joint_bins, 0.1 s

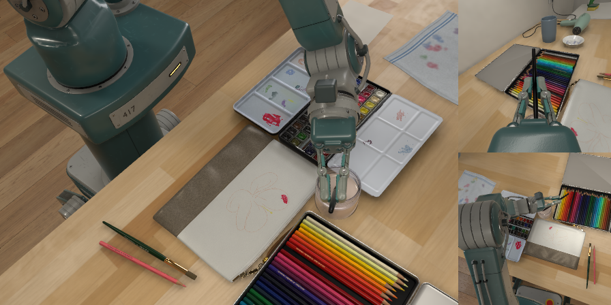R joints -19 44 114 -95 72 -17, 547 -19 126, 50 -83 -25, -87 -49 -10, 6. Camera 662 -284 628, -43 39 -81, 79 61 -13

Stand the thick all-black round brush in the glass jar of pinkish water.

127 130 128 128 128 129 0
